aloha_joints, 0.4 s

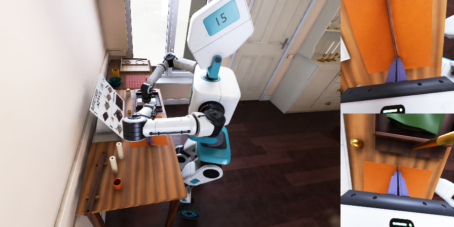R joints 88 32 -110 103 -96 70 143, 427 -129 14, 0 0 -100, -95 -32 0, 2. L joints 93 24 -117 114 -98 65 20, 355 80 14, 0 0 -100, -94 -34 0, 2. Torso joints 328. Base. Camera 183 759 837, 6 -77 -64, -98 -15 9
[1.629, 0.423, -2.044, 1.992, -1.712, 1.139, 0.357, 0.02, 1.540, 0.559, -1.919, 1.790, -1.677, 1.223, 2.495, 0.02, 0.328, 0.000, 0.000, 0.000]

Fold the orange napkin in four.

[1.713, 0.454, -1.978, 2.040, -1.610, 1.207, 0.337, 0.01, 1.628, 0.583, -1.880, 1.836, -1.594, 1.293, 2.490, 0.00, 0.328, 0.000, 0.000, 0.000]
